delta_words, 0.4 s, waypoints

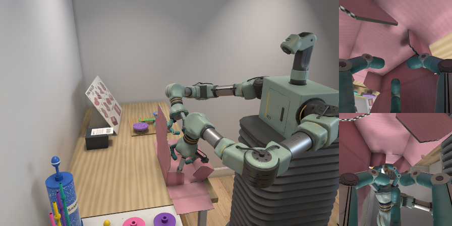R 59 535 1057, 16 65 -75, 95 -31 -7, 20, tips 0 -20 131, 14 8 130, -15 9 130. L 41 601 904, -24 93 28, -22 23 -95, 43, tips 0 30 133, 26 -15 133, -26 -15 133. Base. Camera 677, 0 38 93, 100 1 0

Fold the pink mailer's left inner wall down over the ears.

R right 11 down 17 away 24 tipnear 18 ccw 1 tipright 2 open 4t500499502i503502502m497501502 L left 1 down 8 away 1 tipaway 1 tipright 1 open 2t500504503i500500500m500500500 B500500500
